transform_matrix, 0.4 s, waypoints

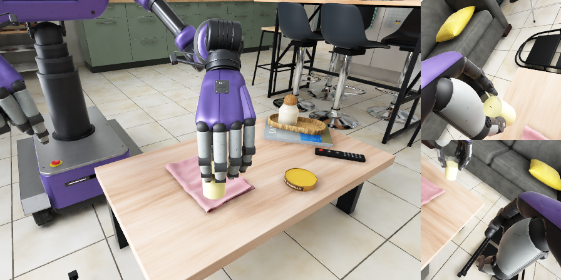R 661 -140 266, -3 17 -99, 98 17 0, 30, tips 26 43 218, 36 122 220, 3 76 129, -17 70 116, -37 68 104. L 961 226 193, 3 -1 -100, -82 57 -3, 54, tips 27 -40 218, 37 -119 219, 7 -120 219, -22 -114 213, -48 -118 192. Camera 1441 -99 584, -73 49 -48, 55 83 0
right matrix: -0.171 0.985 -0.032 0.661 0.970 0.174 0.168 -0.140 0.171 -0.002 -0.985 0.266; gripper: 0.030; thumb: 0.026 0.043 0.218; index: 0.036 0.122 0.220; middle: 0.003 0.076 0.129; ring: -0.017 0.070 0.116; little: -0.037 0.068 0.104
left matrix: -0.571 -0.820 0.027 0.961 -0.821 0.571 -0.007 0.226 -0.010 -0.026 -1.000 0.193; gripper: 0.054; thumb: 0.027 -0.040 0.218; index: 0.037 -0.119 0.219; middle: 0.007 -0.120 0.219; ring: -0.022 -0.114 0.213; little: -0.048 -0.118 0.192

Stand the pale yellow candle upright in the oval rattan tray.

right matrix: -0.171 0.985 -0.030 0.661 0.971 0.173 0.167 -0.128 0.169 -0.001 -0.986 0.264; index: 0.036 0.121 0.220; middle: 0.003 0.076 0.130; ring: -0.018 0.070 0.116
left matrix: -0.569 -0.822 -0.002 0.934 -0.822 0.569 0.004 0.327 -0.002 0.004 -1.000 0.194; gripper: 0.039; thumb: 0.028 -0.056 0.214; index: 0.036 -0.109 0.216; middle: 0.007 -0.114 0.217; little: -0.048 -0.117 0.192
